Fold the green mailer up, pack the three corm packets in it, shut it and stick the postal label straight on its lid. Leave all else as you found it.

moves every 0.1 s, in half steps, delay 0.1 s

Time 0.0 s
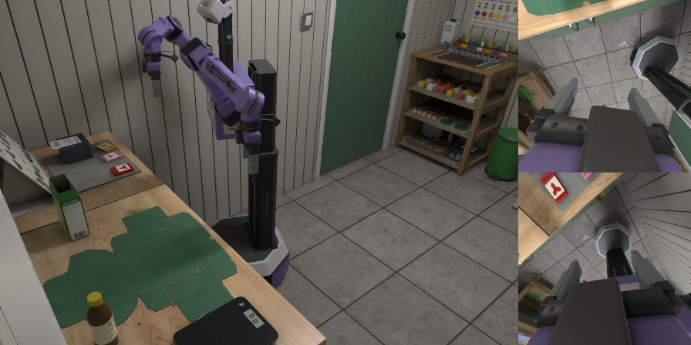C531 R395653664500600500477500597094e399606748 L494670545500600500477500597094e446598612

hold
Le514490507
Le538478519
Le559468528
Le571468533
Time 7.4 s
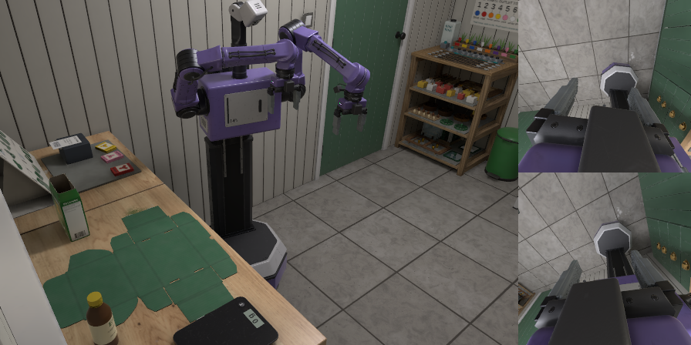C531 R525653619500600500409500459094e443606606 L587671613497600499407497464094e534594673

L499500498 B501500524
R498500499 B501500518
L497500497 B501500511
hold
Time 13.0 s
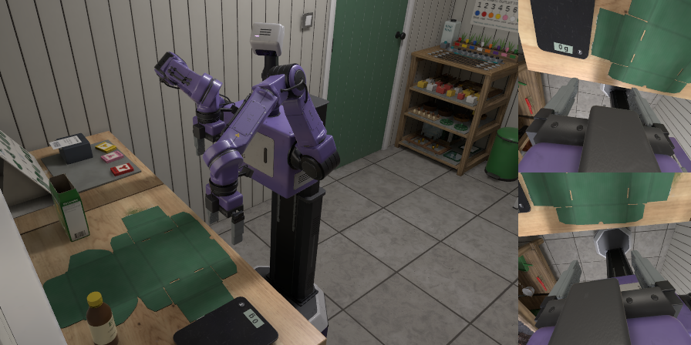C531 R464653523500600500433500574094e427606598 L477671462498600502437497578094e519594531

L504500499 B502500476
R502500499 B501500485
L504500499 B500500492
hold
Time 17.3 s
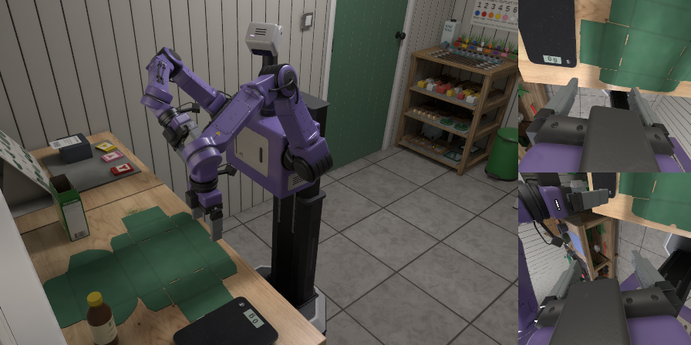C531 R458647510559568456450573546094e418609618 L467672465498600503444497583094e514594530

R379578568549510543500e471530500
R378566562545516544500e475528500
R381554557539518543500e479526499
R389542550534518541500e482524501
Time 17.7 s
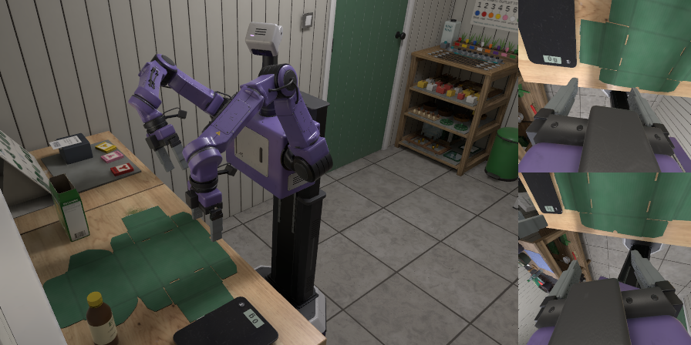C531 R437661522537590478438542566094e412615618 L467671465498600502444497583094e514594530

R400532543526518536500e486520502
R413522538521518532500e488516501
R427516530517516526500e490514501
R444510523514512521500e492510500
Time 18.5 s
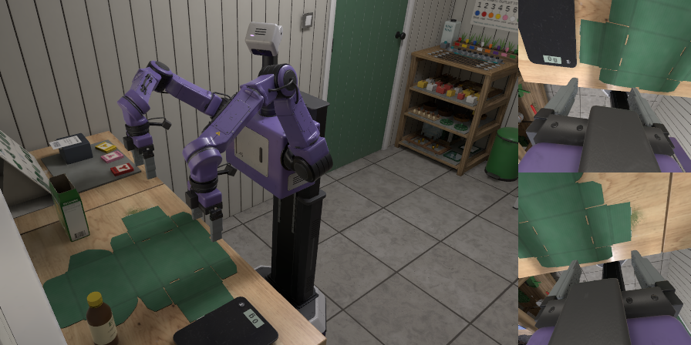C531 R411669533502600497444504582094e408620619 L467672465498600503444497583094e514594530

hold
hold
R484512486 L478512489e497502472
R465528470 L452524476e482512449
R438550446502500499500 L416542456e453532426
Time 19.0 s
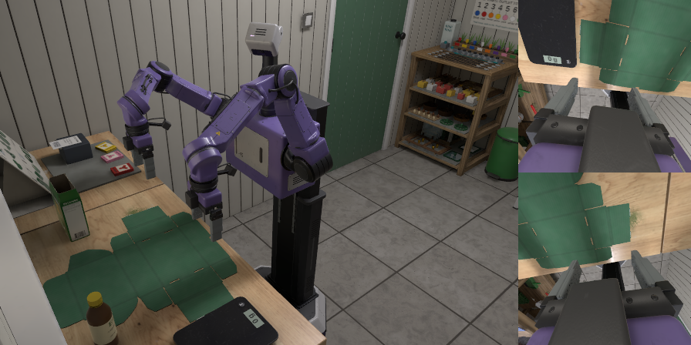C531 R410670533502600497444504582094e408621619 L466672465498600502444497583094e514594529

R421570430 L391556442e427556420
R417590423 L378574440e416576417
R426604427 L382588445e417588421
R444614438 L398606461e424594433
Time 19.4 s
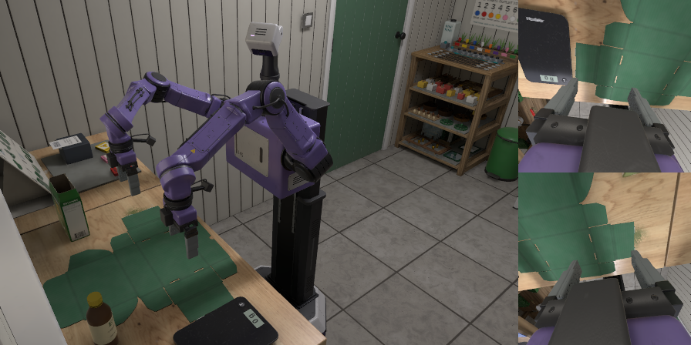C531 R398681522503600498444503583094e407628607 L449681456499600503444497583094e503603515

R459620449 L417620477e433592450
R479618462 L440622493e446580469
R493608473 L459614503499498504500e460562484
R502588483 L478594510
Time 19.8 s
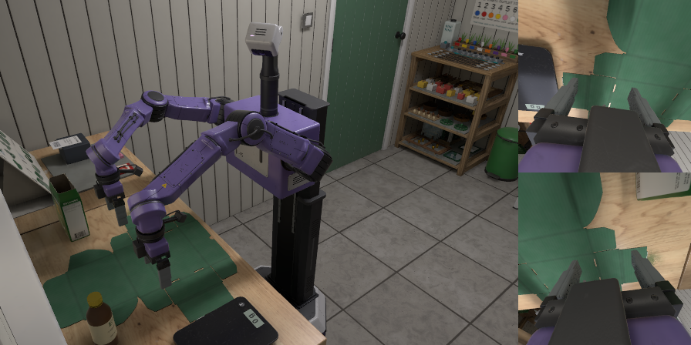C531 R390704511503600498444503583094e407644594 L432703450499600503444497583094e489622504

R506568490 L489574511
R505540495 L496544507
hold
hold
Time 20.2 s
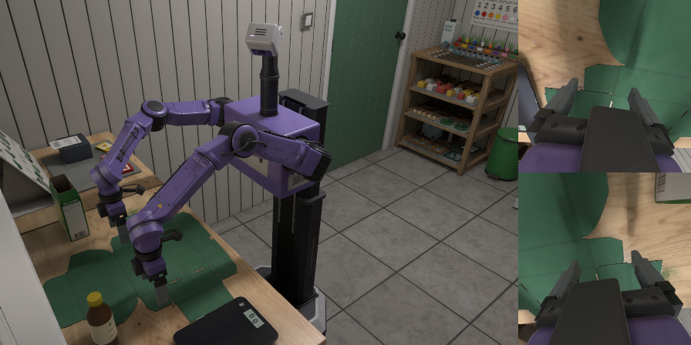C531 R390715510502600498444503583094e407648592 L430715452498600503443496582094e487626503

hold
hold
hold
R498520499 L498520499
R498538499 L497538497
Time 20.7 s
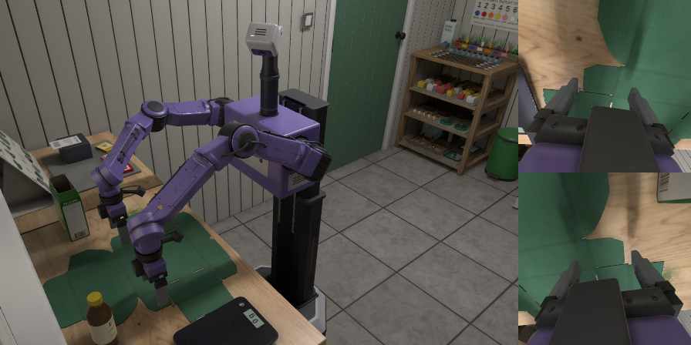C531 R390715510502600497444503582094e407648592 L430715452497600503443496582094e487626503

R498546499 L497544497
R497534497 L499534496
R498520499 L499520498
R500510500500502500488 L502510499500500500488
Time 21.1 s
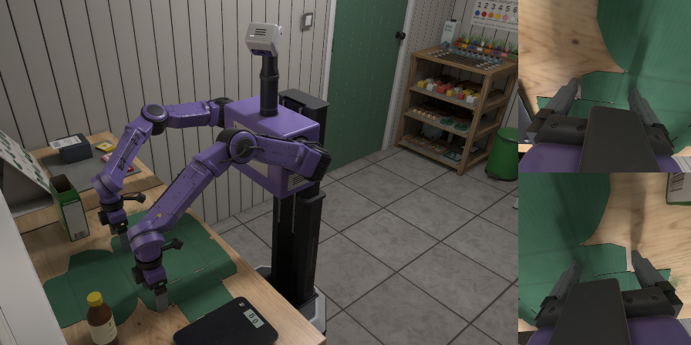C531 R390722509502600498444503582094e407651591 L430722451498600503443496582094e485630502

L500506500
R500504500500500500500
L498506501
R500504500500500500494 L498506501502500499494
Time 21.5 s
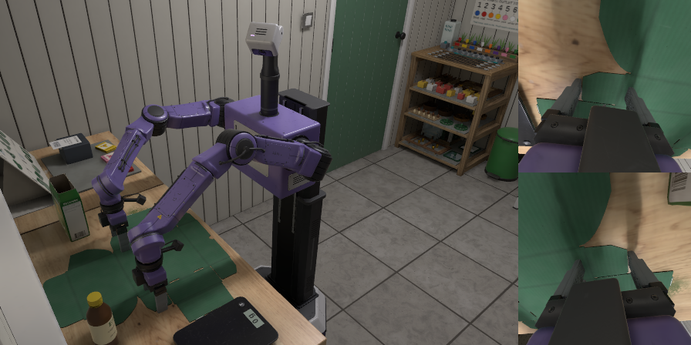C531 R390723509502600497444503583082e407651591 L430723451498600502443497582082e485631502

L499506502
R503506495502500499500 L497506503500500500500
R503504495507500504500e508508485 L497504505495500497500
R505500495512500507500 L495502505490500492500
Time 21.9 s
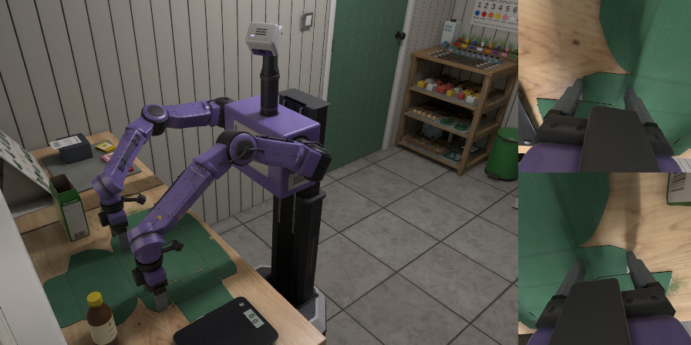C531 R389723510502600498444503583078e407651591 L430723451498600503443497582078e485631501

R505496495512500507500 L495496505487500491500
R505490495 L495490505
R506480492495500495500 L493482506505500505500e515484488
R508470492482500488500 L492472508520500513500
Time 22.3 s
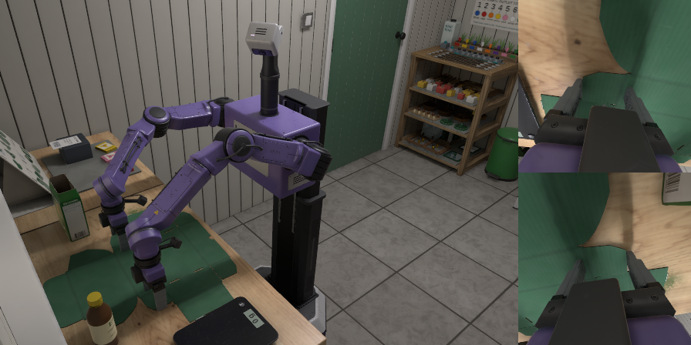C531 R389722509497600504444495583078e410651587 L430722451503600496443505582078e483630505

R510462489470500481500 L492462510530500519500
R510460491470500479500 L492460510530502521500
R499476504 L500476500
R490498517492500494500 L510500485508500506500
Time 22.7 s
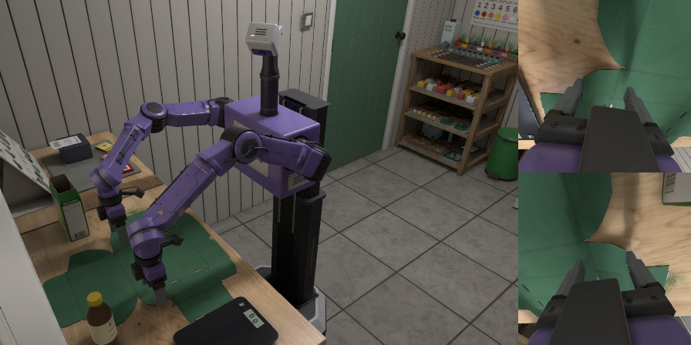C531 R390716509506599492444510582078e405649594 L429716451494599509443489582078e489627498

R489522520 L511522480
R491532513498500501500 L509532487502500499500
R499532504498500499500 L503532497504500501500
R502524499495500497500e493520506 L501524502505500503500
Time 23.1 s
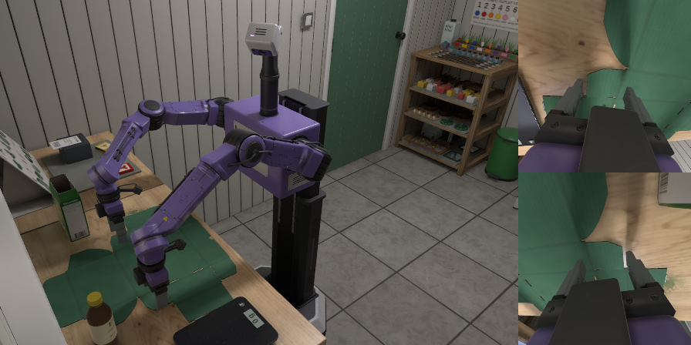C531 R389718511508599488444514582076e403650598 L431718449491599512444485581076e491628495

R504512493495500495500 L494510508505500505500
R507500488490500494500 L491498513508500506500
R507486488485500490500 L492486515513500511500
R506474490480500487500 L494476510520500513500
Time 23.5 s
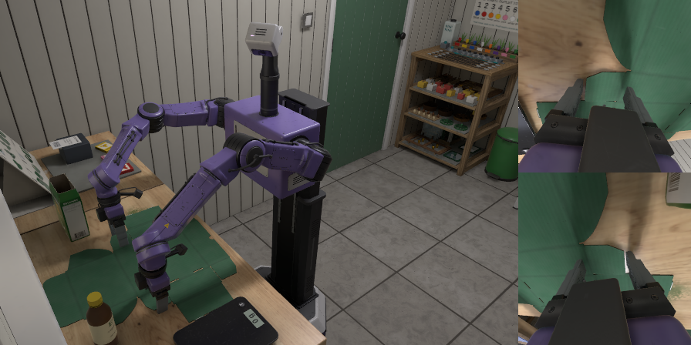C531 R389721510511598485445519581076e402652599 L430721450489598516444481581076e491630493

R508464492477500485500 L494466510523500517500
R510460489477500485500 L493462512525500516500
R514458484479500485500 L488460518521500515500
R517462479482500486492 L485462523518500512492
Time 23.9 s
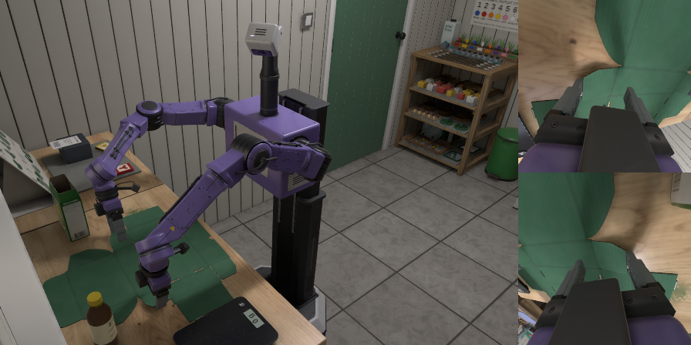C531 R390716509518595473447532578078e400652605 L430716451481594527446467578078e496628488

R518466474485500490500 L482466526513500509500
R516470475490500494490e500504494 L484472525510500506490
R517476473 L483478527
R522486467500500500490 L479484530502500501490
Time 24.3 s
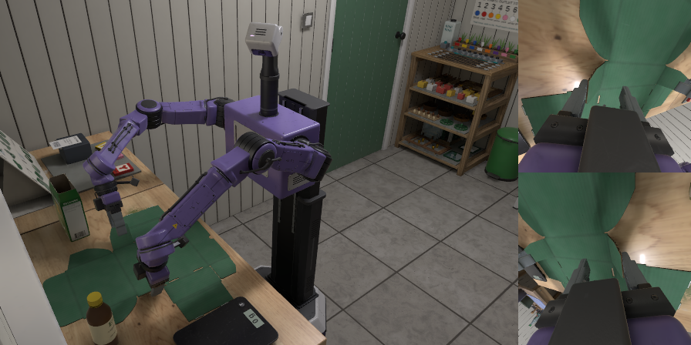C531 R392709505524590465449543575060e400652606 L427709455476591535449457575060e498627487

R526496460505500503500 L475496538495500497500
R527506455510500508490 L472506543490500492489
R528518457510500508500 L471518545490500492500
R527526462505500505489 L474526540495500495490
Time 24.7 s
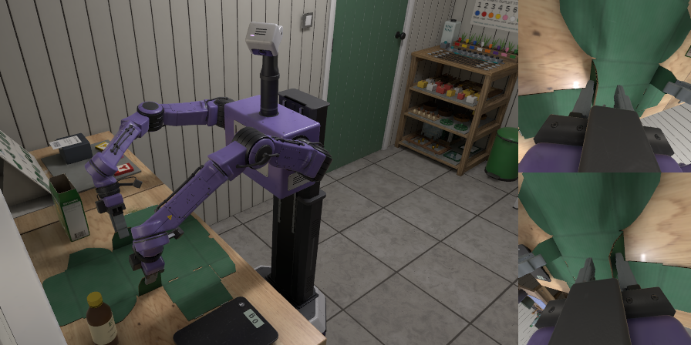C531 R397708499523592467449540576041e403652599 L423708461477591533448460575040e496625491

R523538469 L478536535
R518544474 L483542527
R512546482 L489546520
R507542488 L492542510
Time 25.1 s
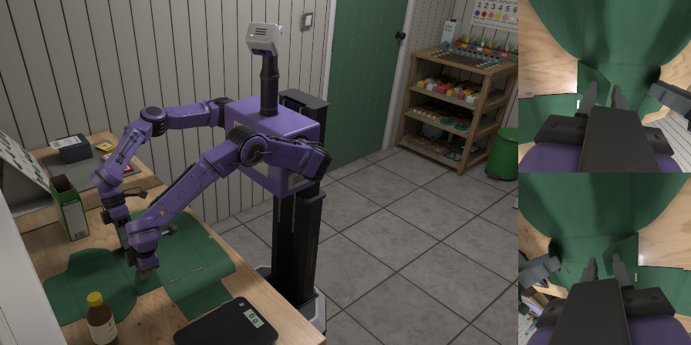C531 R401714493521593470448537577030e407653591 L419713467479593531447463576030e492626495

R504532493e502524493 L495534505
R501524498 L499526502
R500516500
R500512500 L500510500
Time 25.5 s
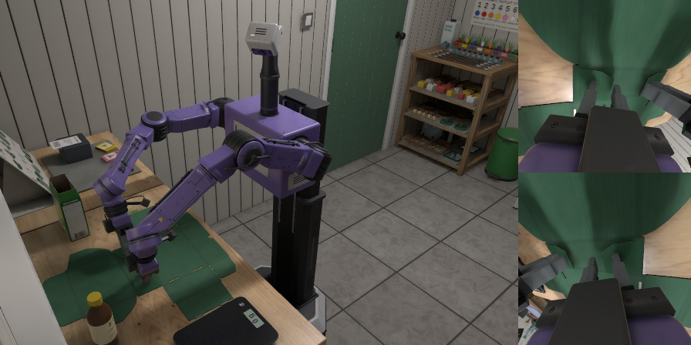C531 R402719491521593469448537577029e407657590 L418719469479593531447463576029e490629494

R497490503504500501500 L503488495497500497500e499490513
R492464510509500504507 L508462490495500495507e503476520
R485436523515500508500 L516434475487500491500
R481418536518500512527 L527418468482500488527
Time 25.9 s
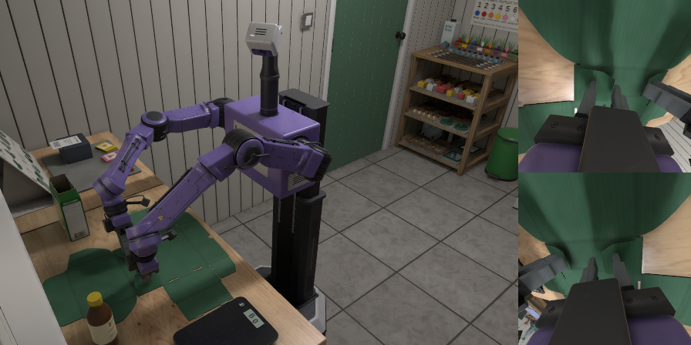C531 R401718492520594471448535578033e408656589 L418718468480594529447465577033e490628496

R485430552518500512500 L542430464482500488500
R493450568515500510523 L558450468485500490523
R515468593515500508500 L591470476487500491500
R539478616514500507510e465450602 L620480491487500491509
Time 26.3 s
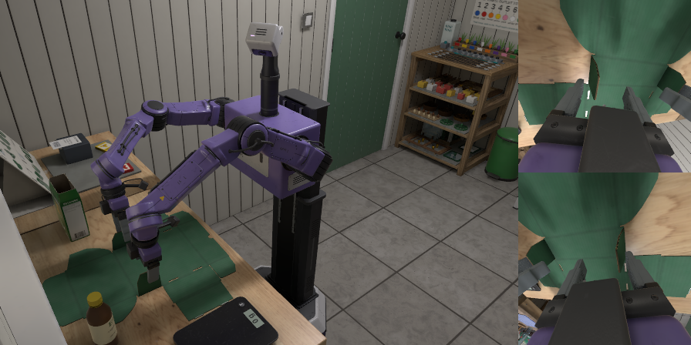C531 R399705500513597480446523581085e407646593 L425705462486597519445476580085e493620500

R572494623512500507500e471456601 L640498520489500490500
R600514616512500507500e482466586 L640516549489502490500
R617532603514498507500e495468557 L637534569489502490500
R618542593514498507500e502470537 L627540573487500491500
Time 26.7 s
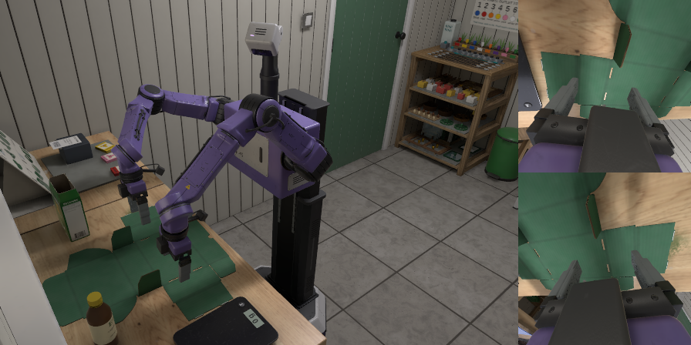C531 R409704520507599487445515582094e402638610 L447704465491599512444485581094e502606508

R609544581514500507500e505474519 L616544568487500491500
R593542570514500507500e507480504 L600542562489500490500
R575536555e505488497 L578536550494500491500
R556530539e503494497 L557528536497500495500
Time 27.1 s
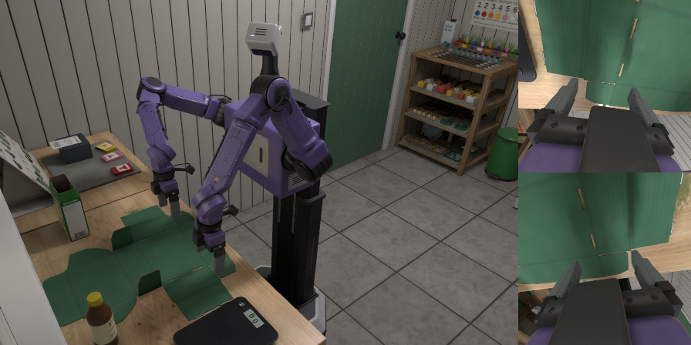C531 R428711535503600495444506583094e402633615 L468711477495600505443494582094e509598520

R533520522 L532518520
R515510510502500499500 L515510510
hold
hold
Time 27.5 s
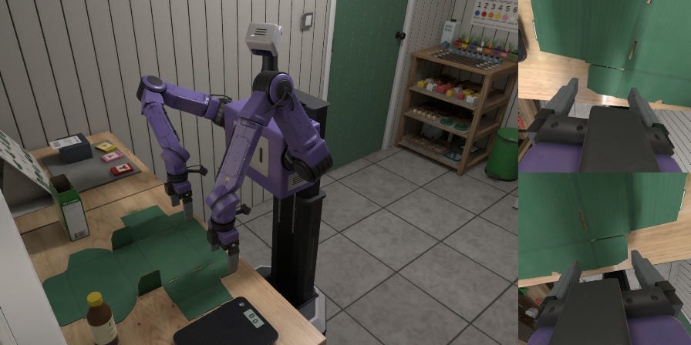C531 R435715540502600497444503583094e403632615 L475715482498600503443496582094e510596523

hold
R498520509 L496520507
R496540516 L493540512
R495546514 L495546512
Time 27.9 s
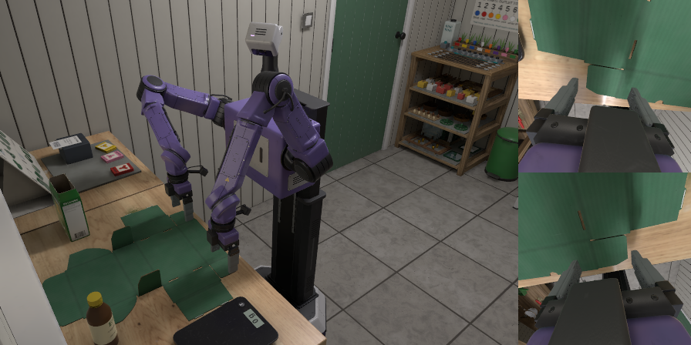C531 R435717541502600498444503583094e402632614 L475717483498600503443496582094e510597523

R495536505e493518498 L497536505
R498520501e495516497 L501520502
R502512499500500500488 L502512501500500500489
R502504499
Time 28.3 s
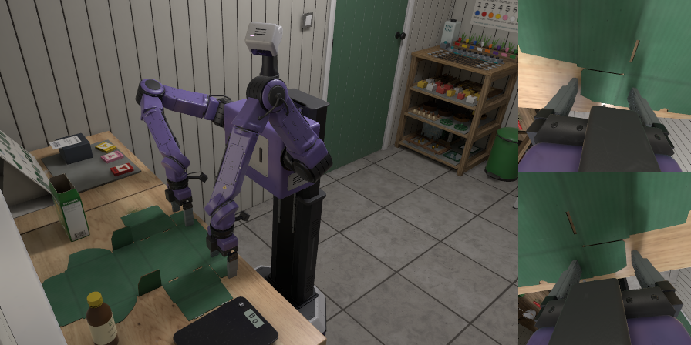C531 R435723543502600498444503583091e401636614 L474723484498600503443497582093e506599520

hold
hold
R500504500500500500494 L501506502502500499493
R501504498 L499506502
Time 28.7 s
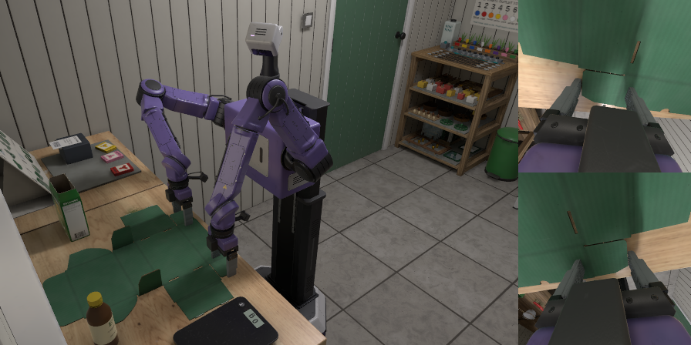C531 R435723543502600498444503583080e401636614 L475723484498600502443497582080e506599520

L499506502500500500500
R503502495507500504500 L497504505495500497500
R503498495512500507500 L497502505490500492500
R503494495513500509500 L497496505487500491500e486502539
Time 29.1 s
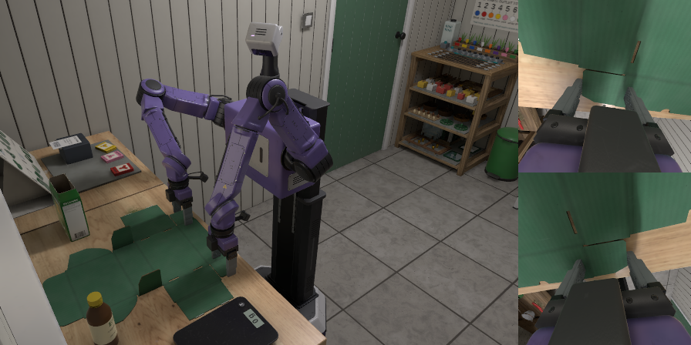C531 R435723543500600500444501583079e401636614 L475723484499600501443499582079e506600521

R505490495507500504500 L497492505
R504480493495500495500 L496482507505500505500
R506470492482500488500 L494472508520500513500
R507462488470500481500e477516570 L493462512530500519500
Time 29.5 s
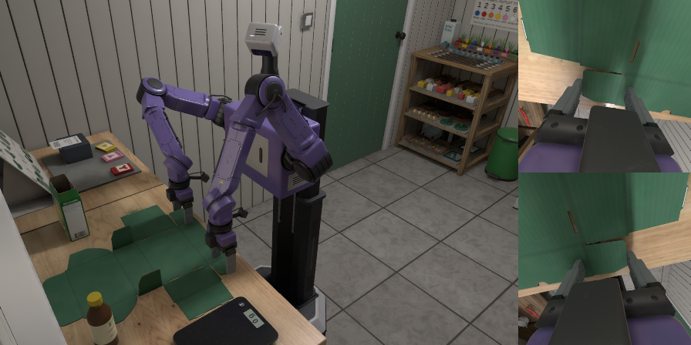C531 R435720542499600503444497583079e403633610 L474720484501600498443502582079e505599525

R508462490468500480500e477524575 L494462510530502521500e564480439
R499478502e483524560 L503480497520502513500
R490500515492502494500e490514540 L512502484507500504500
R488524518e493516519 L514524482502500499500
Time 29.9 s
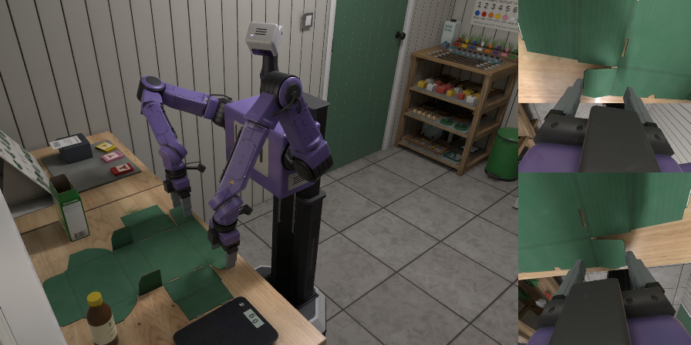C531 R435715542508599488444515582076e400635622 L474715484491599512444485582076e515595516

R493534512499500498500 L509534487502500501500
R499532504497500497500 L503532495505500503500
R502522499495500497500 L500524500505500503500
R504510493493500496500 L494510508505500505500
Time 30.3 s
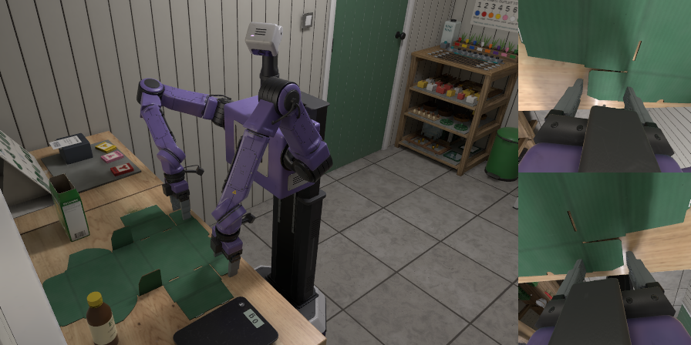C531 R434720544509599487445516582076e399639625 L476720482491599514444483581076e514598511

R510500489490500494500 L492498515508500506500
R507486488485500492500 L492488515515500510500
R505476488480500489500 L493478512520500513500
R503464489477500485500 L494466508523500517500
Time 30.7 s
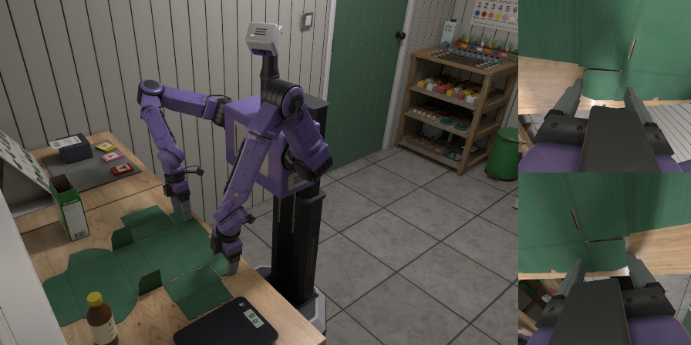C531 R435719543514597480446525580078e398641628 L475719483486597521445475580078e519598506

R509460487477500483500 L493460512525500516500
R512458484477500485500e498518538 L490458517523500515500
R515462479480500487491e498516525 L487462522520500511491
R516468475487500491500e497508511 L483468523515500508500
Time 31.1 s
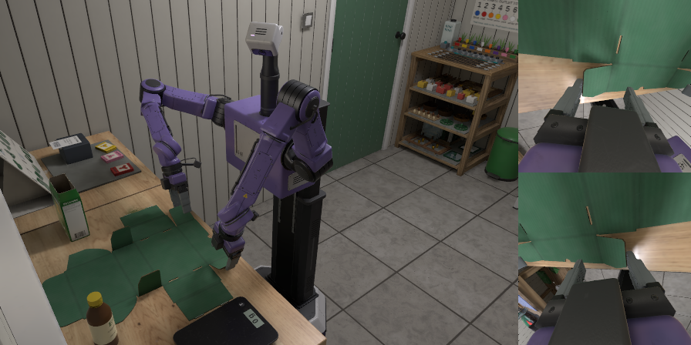C531 R436713541521593469448537577077e397642635 L474713485478592531447462576077e526597502

R516472475492500492487 L484472525510502506490
R517476473 L481476528
R521484470498500499490 L480484532501500502490
R525496462505500505500 L475494538495500497500
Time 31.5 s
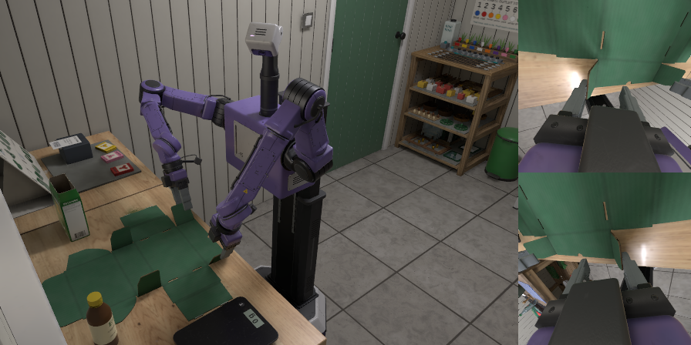C531 R439708536525590465449543575051e397642633 L470708490475590536449457574050e529596503

R528508459510500508489 L472506543490500492490
R528518457510500508500 L472518543490500492500
R526526460505500503490e507502434 L474528540495500495489
R522536467 L478536533
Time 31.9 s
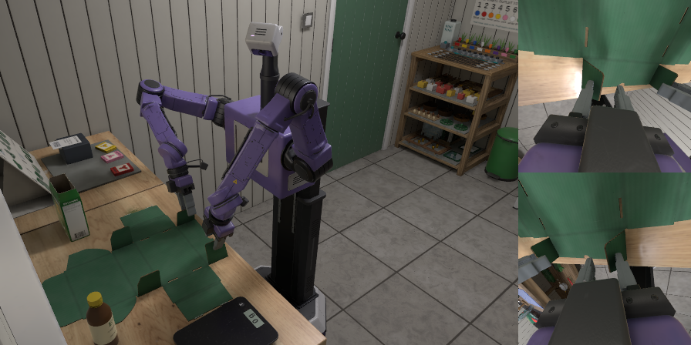C531 R444710529521593470448537577030e399639619 L465710498479593531447463576030e523595509

R518542474 L483544527
R512546482 L487544520
R507542488 L491542513e473518483
R504534493 L496532507e479516485
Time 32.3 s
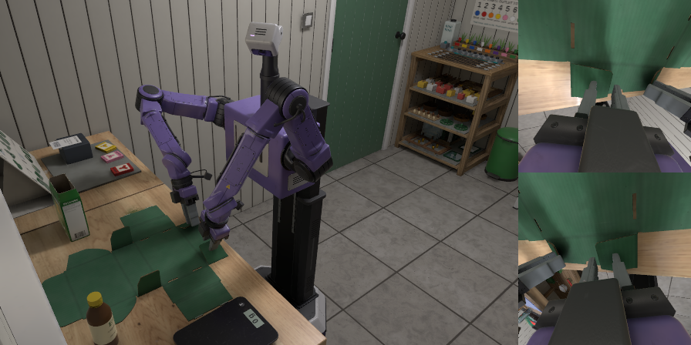C531 R447717525521593470448537577030e399641614 L463717501479593531447463576030e519597507

R501524498 L499526502e484512488
R500516500 Le491508490
R500510500 L502510499
R497488505504500501500 L503488497499500498500
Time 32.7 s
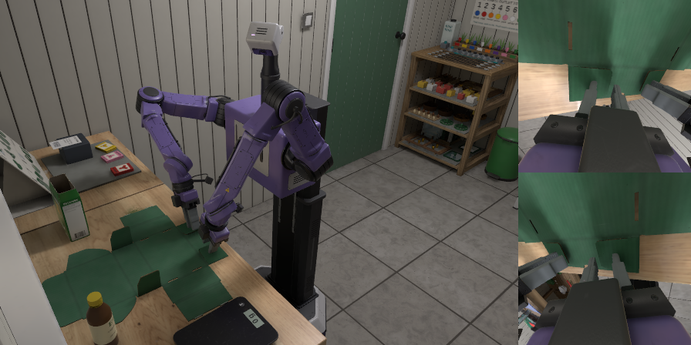C531 R447719524521593469448537577029e399643612 L462719502479593530448463577029e516599505

R494466510508502506515e509472502 L508462492495500495507
R490454517516502523500e523444486 L515434479487500491500
R486454526524504541490e540420464 L518420468481506491500
R476474542525504553500e550412462 L498432461481532499500
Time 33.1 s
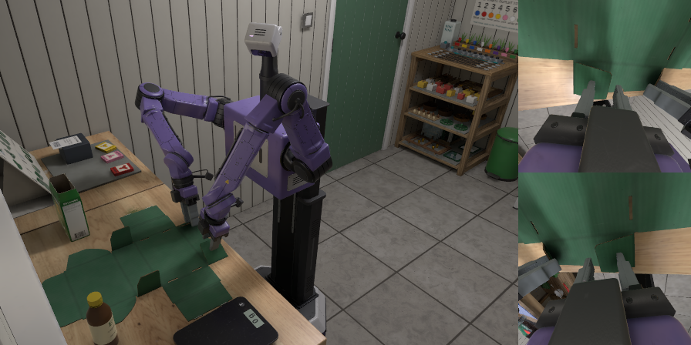C531 R446714526514596475446528579044e401638612 L464712499482595526446469578036e519596511

R463492554519506557484e549420474 L469452453484562509509
R452506546509504549500e537440490 L442470447486584516500
R453510531500504539500e524460498 L430478446487592520514
R467508517498502523500 L425486452485594523500
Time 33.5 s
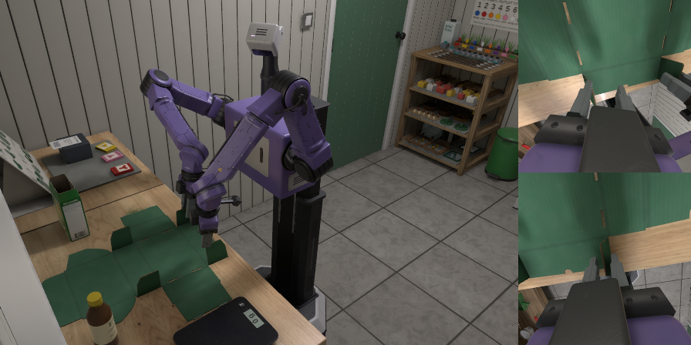C531 R439713534482597484444503582024e409625608 L458703491485597522481476595057e520594514

L423496459485594523513
L422510463485592523500
L421524467485592521514
R499500498500500500500 L426542472485592521500e453558446
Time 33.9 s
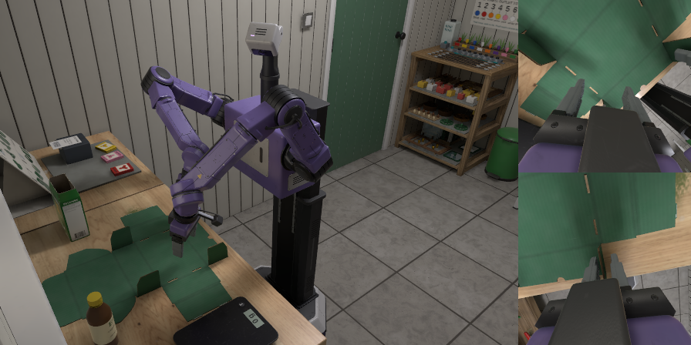C531 R437713536475595483444500583024e410622607 L443704483486596522546487588085e514603499

R498500501500500500476 L434554476485588521509e454562450
L449562481490568517500e460560459
L463562485493542512500
L474554488498520507500
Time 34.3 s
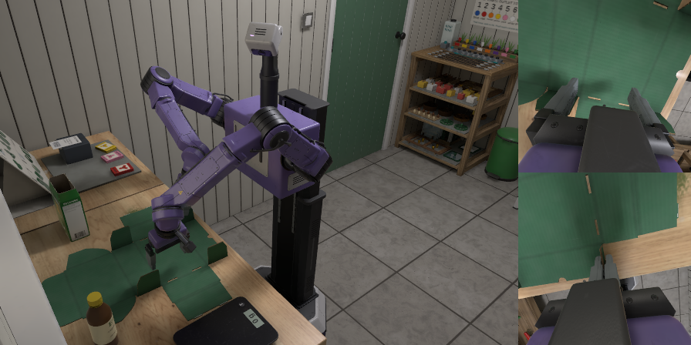C531 R436713536475595483444500583007e410622608 L434713479486597522579498561094e508612492

L481546491
L488540495
L496536499
L498524501
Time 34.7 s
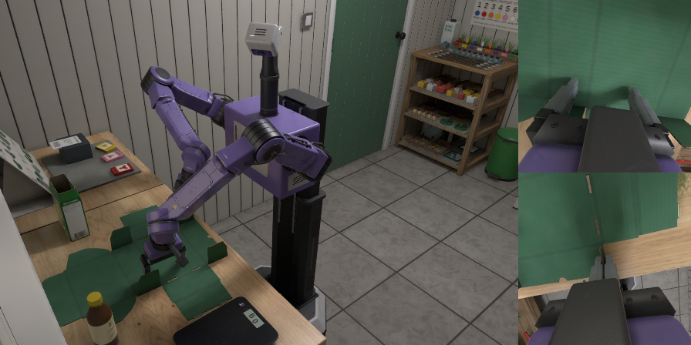C531 R436713536475595483444500583007e410622608 L431721477486596522583499556094e503619489

hold
L501514502
hold
hold
R495496495510500485500
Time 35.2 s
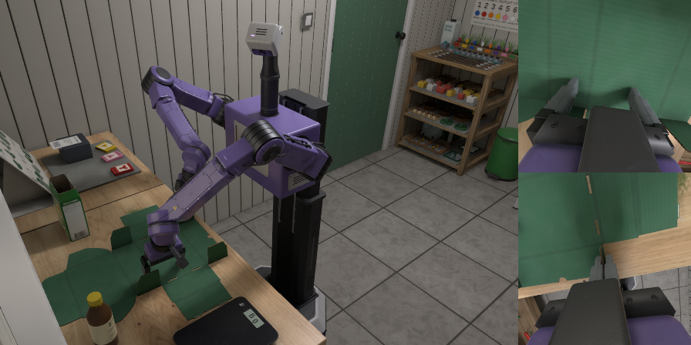C531 R437713536474595483444500583007e410622608 L430721477485597522583500556094e503620488

R489492490521500470500
R482490486533500452500e470548504
R477490483536500443500e472558489
R472492481541502437500e478566471
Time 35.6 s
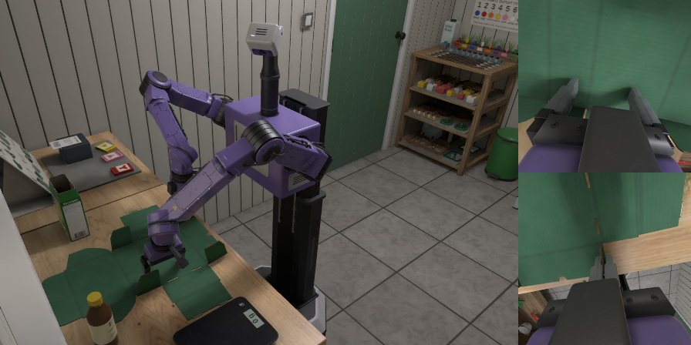C531 R434712534499600500443499582007e406629608 L430721477485597521582500557094e502620488

R471494479541502437500e489564453 L501514502500500500500
R471500479540502442500e501562442
R474502480534502449500e508558438
R479506485525502462500
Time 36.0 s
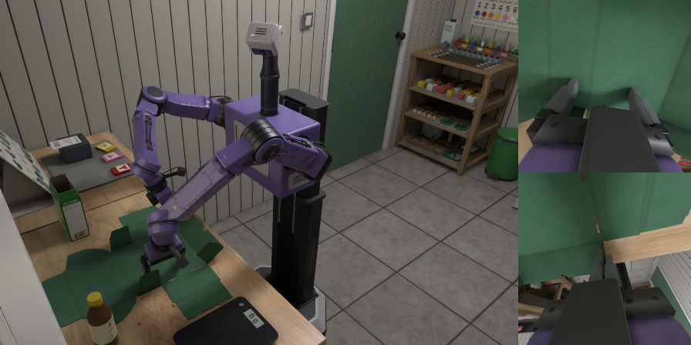C531 R431710532533592522443500582007e405638601 L430721477485597521582500557094e502620489

R487508489515502477517
R492508494508502492500 L502514501
hold
hold
